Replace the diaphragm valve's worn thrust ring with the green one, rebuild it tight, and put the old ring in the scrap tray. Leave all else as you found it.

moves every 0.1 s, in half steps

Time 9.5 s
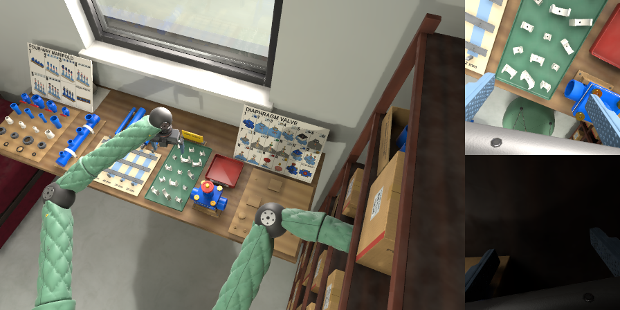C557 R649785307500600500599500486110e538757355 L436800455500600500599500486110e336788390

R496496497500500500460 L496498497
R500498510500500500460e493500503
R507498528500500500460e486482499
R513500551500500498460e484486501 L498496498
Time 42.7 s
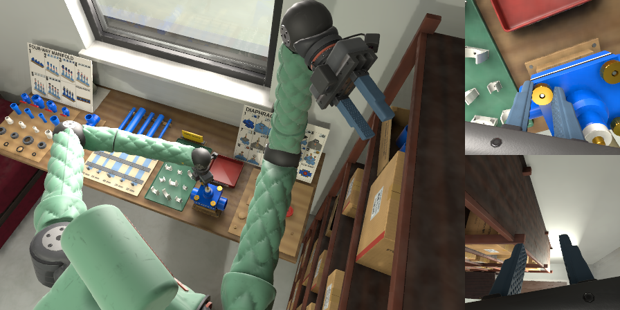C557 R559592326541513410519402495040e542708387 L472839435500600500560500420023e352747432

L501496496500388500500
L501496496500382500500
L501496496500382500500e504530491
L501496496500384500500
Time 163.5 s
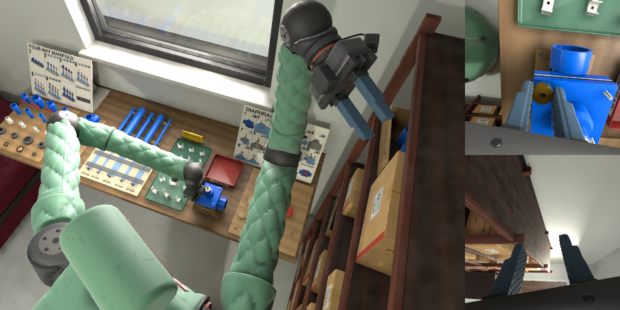C557 R559592326541513410519402495040e543708387 L465839416500600500537500593024e351735434

L500498498500384500500
L502498498500386500500
L502498498500386500500e492534488
L502498498502384498500
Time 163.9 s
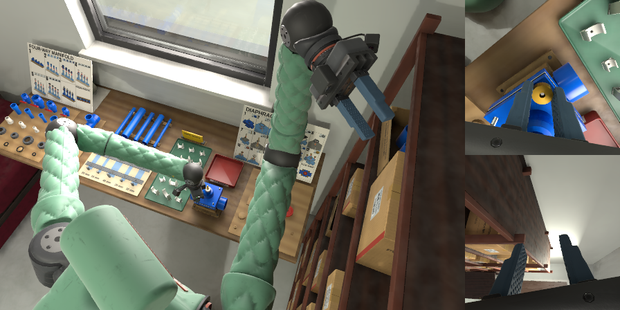C557 R559592326541513410519402495040e543708387 L465839416500600500455500589024e348742432

L502498498502384500500
L502498498500382500500e492534486
L502498498502382500500
L502498498502386500500
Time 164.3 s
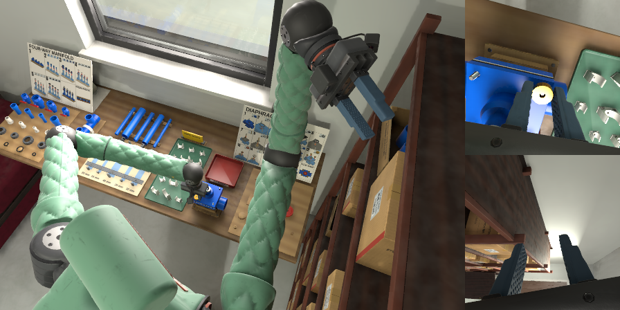C557 R559592326541513410519402495040e543708387 L465839416500600500403500524024e345749428

L500498498502386500500e494532487
L500498498500384500500
L500498498500384500500
L501498496502386500500e497534485
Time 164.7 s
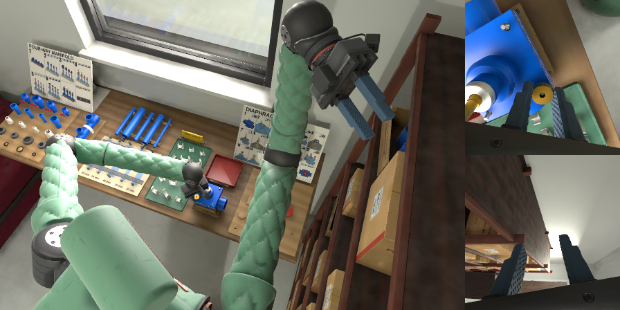C557 R559592326541513410519402495040e543708387 L465839416500600500418500442024e343756424

L501498496502416500500
L501498496500462500500
hold
hold
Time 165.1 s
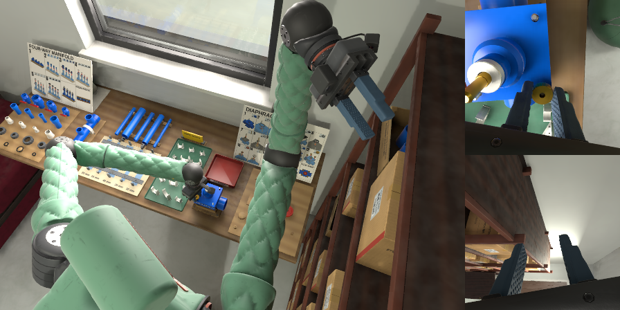C557 R559592326541513410519402495040e543708387 L465839416500600500437500422024e342759423

L500498498500500500515
L500498498500500500507
hold
hold
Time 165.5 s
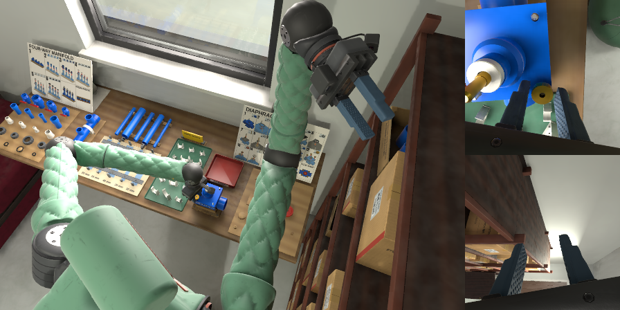C557 R559592326541513410519402495040e543708387 L465839416500600500437500422031e342759423

L501496496500512500500
L501496496500552500500
L503496496500592500500e513474517
L502498498502612500500
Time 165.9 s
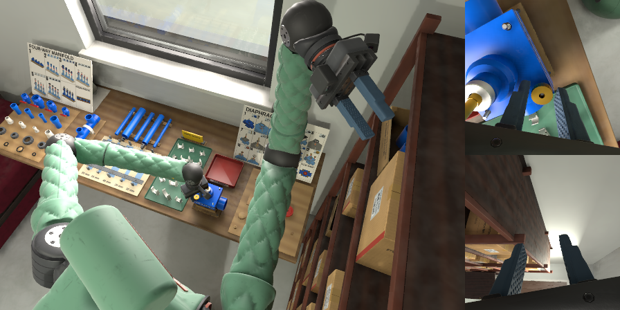C557 R559592326541513410519402495040e543708387 L465839416500600500409500458031e343756425

L500498498502616500500e515468519
L500498498500614500500
L500494498500614500500e515466519
L500496498500616500500
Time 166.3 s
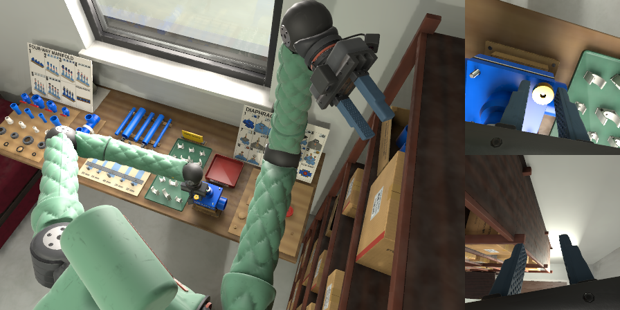C557 R559592326541513410519402495040e543708387 L465839416500600500409500541031e345749428

L501496496500616500500
L501496496500614500500e519468516
L501498496500614502500
L502496498500618500500
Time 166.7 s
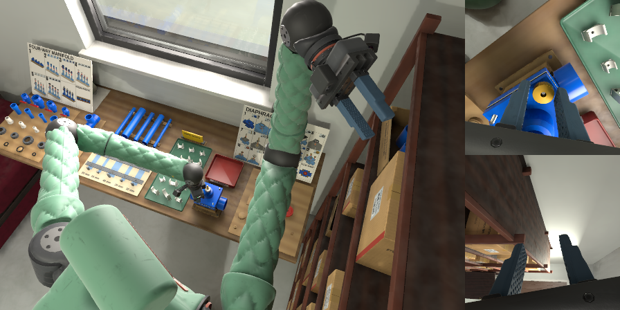C557 R559592326541513410519402495040e543708387 L465839416500600500472500596031e348742431

L500498498500614500500e517470516
L500496498500614500500
L500496498500614500500e522470514
L501496496500618500500
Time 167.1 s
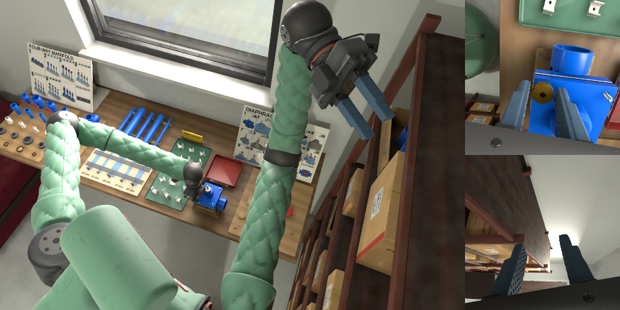C557 R559592326541513410519402495040e543708387 L465839416500600500544500590031e350735434

L500496498500614500500e524466515
L501498496500616500500
L500496498500614500500
L501496496500616500500e528466514
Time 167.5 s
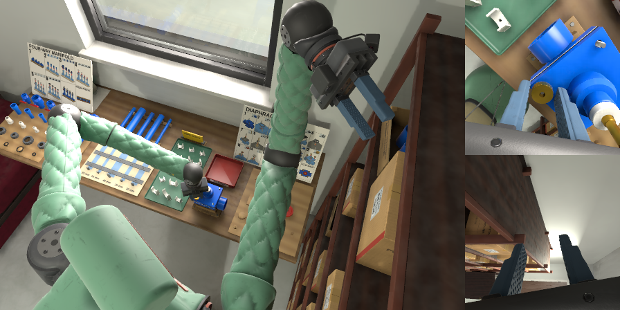C557 R559592326541513410519402495040e543708387 L465839416500600500599500516031e354728437

L501496496502616502500
L500496498502616500500
L500498498500616500500e526468511
L500498498500616502500
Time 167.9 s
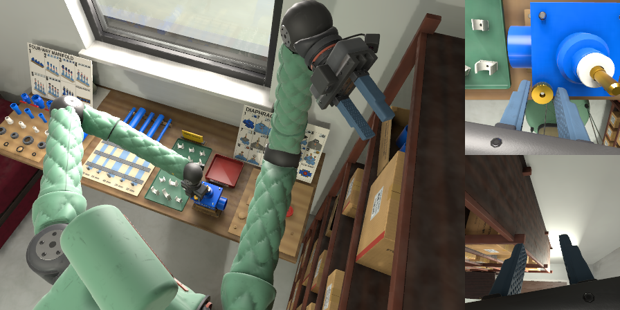C557 R559592326541513410519402495040e543708387 L465839416501600500583500445031e358720439

L503496496500616502500e536464513
L501496496500610500484
L500496498500576500500
hold
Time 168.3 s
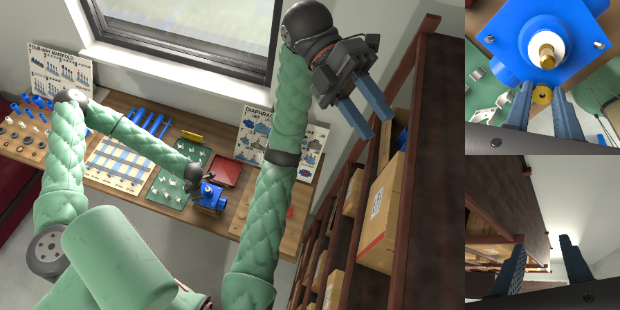C557 R559592326541513410519402495040e542708387 L465839416500600500523500403024e363714441

hold
L500498498500494500500
L501498496500458500500e498512500
L501498496500414500500
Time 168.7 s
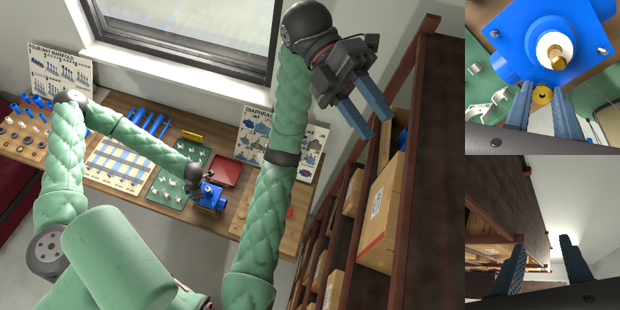C557 R559592326541513410519402495040e542708387 L465839416500600500542500409024e363714441

L501498496500390500500
L501498496500384500500e479540492
L501498496500382500500
L501498496500384500500
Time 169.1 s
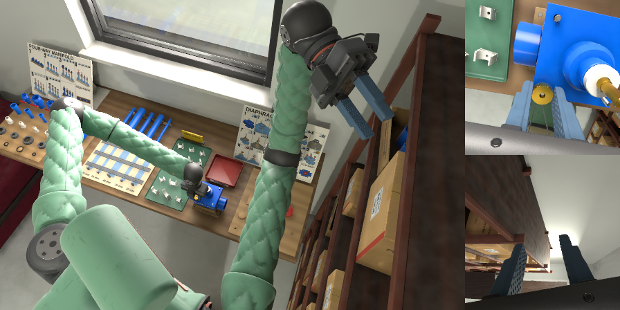C557 R559592326541513410519402495040e542708387 L465839416500600500592500461024e358722439

L501498496500382500500e483538491
L501498496500384500500
L503498496500382500500
L503498496500384500500e484540489
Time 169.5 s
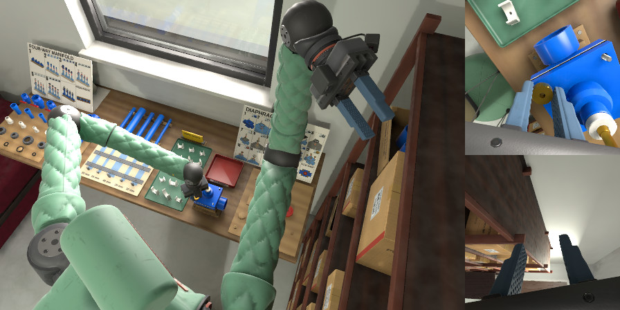C557 R559592326541513410519402495040e543708387 L465838416500600500589500545024e353730436

L503498496500384500500
L503498496500384500500e490534490
L501498496500386498500
L502498498500382500500
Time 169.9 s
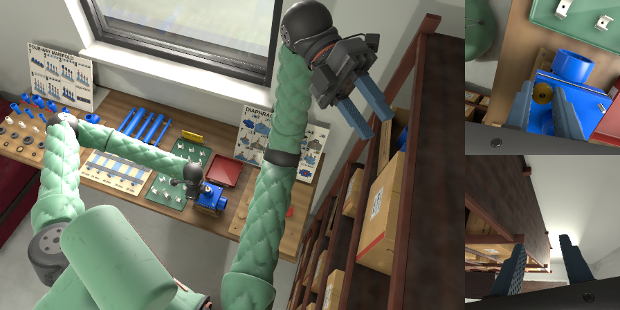C557 R559592326541513410519402495040e543708387 L465838416500600500514500599024e350737434

L502498498500386500500e492534488
L502498498500384500500
L502498498502384498500e492532488
L500498498502384498500
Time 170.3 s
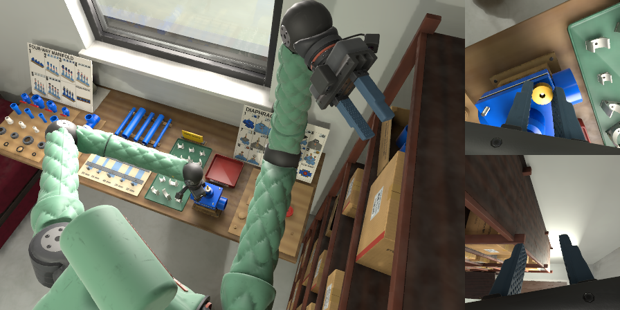C557 R559592326541513410519402495040e543708387 L465838416500600500435500576024e347744431

L502498498500382500500
L500498498500384500500e494532487
L500498498502384500500
L500498498502386500500
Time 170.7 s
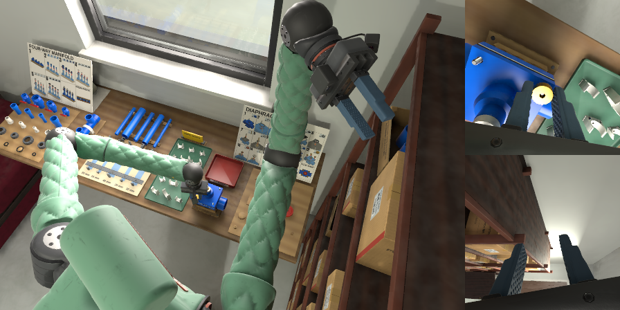C557 R559592326541513410519402495040e543708387 L465838416500600500400500502024e344751427

L500498498500384500500e495534485
L500498498500382500500
L501498496502388500500
L501498496502418500500e500524490
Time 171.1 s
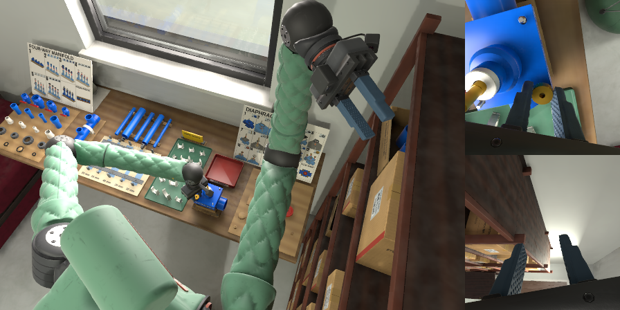C557 R559592326541513410519402495040e543708387 L465838416500600500431500427024e342758424

L501498496500462500500
hold
hold
L501498496500500500514
L501498496500500500507
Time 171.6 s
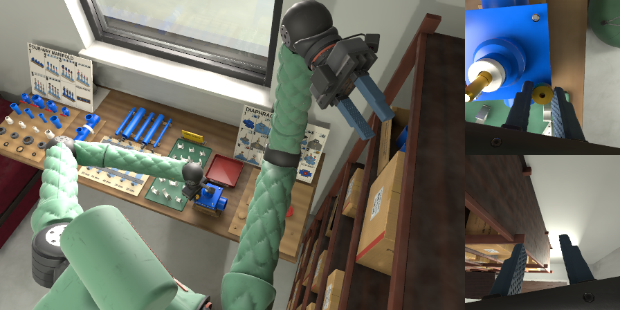C557 R559592326541513410519402495040e543708387 L465838416500600500438500422024e342759423

hold
hold
L500496498500502500500
L502496498500534500500
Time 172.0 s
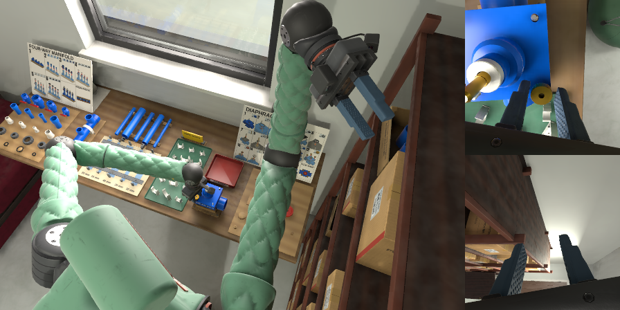C557 R559592326541513410519402495040e543708387 L465838416500600500437500422031e342759423

L502496498500580500500
L500496498500610500500e513470519
L498498498500614500500
L500496498500616500500e515466519
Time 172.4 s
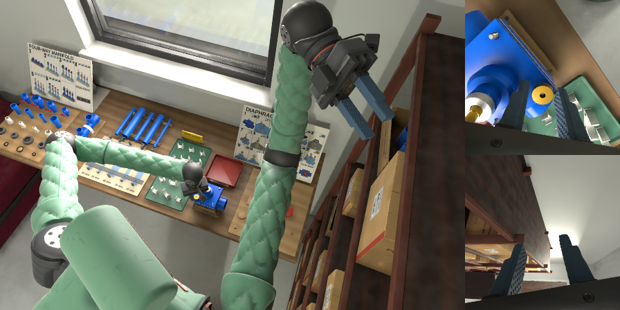C557 R559592326541513410519402495040e543708387 L465838416500600500402500480031e343753426

L501498496500616500500
L503496496500616500500e517468520
L501498496500616500500
L500496498500616500500e517468518
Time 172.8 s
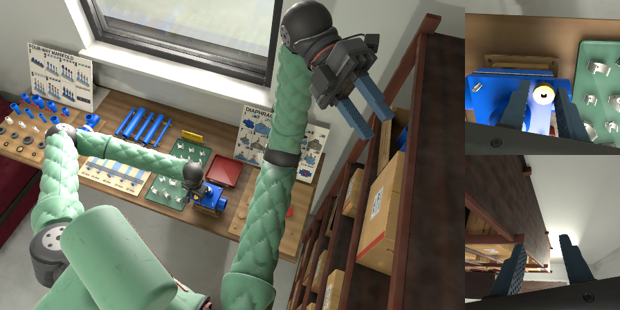C557 R559592326541513410519402495040e543708387 L465838416500600500415500552031e346747430

L500496498500618500500
L500496498500616500500e517468516
L500498498500614500500
L500496498500616500500e519468516
